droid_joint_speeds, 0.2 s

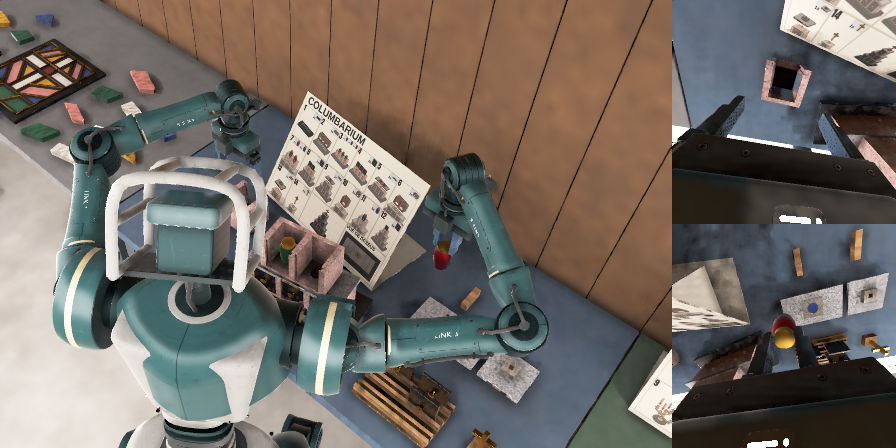R joints 129 79 -105 109 -75 110 -118, 362 -401 243, 0 -1 -100, -51 -86 1, 28. L joints 103 21 -91 75 -80 96 -157, 532 95 191, 1 0 -100, -51 -86 -1, 104. Torso joints 344. Base. Camera -551 -299 1308, 65 9 -75, 19 -98 4

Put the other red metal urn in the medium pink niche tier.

[0.04, -0.23, 0.06, 0.32, 0.29, -0.10, 0.46, 0.82, -0.02, 0.00, -0.01, 0.01, -0.01, -0.02, 0.00, 0.06, 0.011, 0.000, 0.000, 0.00]
